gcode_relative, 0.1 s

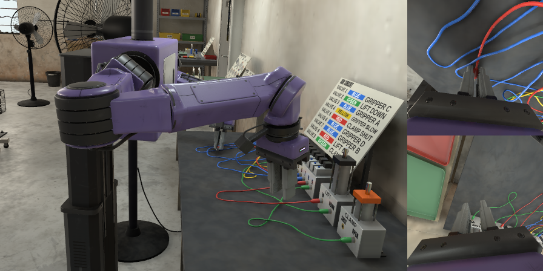R 427 -359 213, 14 14 -98, -70 72 0, 23. L 276 410 33, -7 -28 -96, 97 -26 0, 11. Base. Camera 305 -1079 541, -6 95 -30, 100 8 5

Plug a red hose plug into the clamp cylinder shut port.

T2 G91 G1 X0.4 Y-1.6 Z1.2 A0.0 B0.0 C0.3 S0.0
